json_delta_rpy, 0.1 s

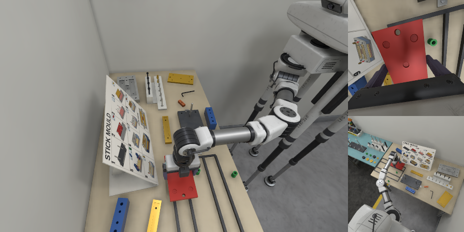R 822 333 936, 0 0 -100, -100 1 0, 100. Base. Camera 924 589 1564, -15 -65 -74, -98 17 5

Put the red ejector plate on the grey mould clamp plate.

{"arm": {"grip": 0.82}}
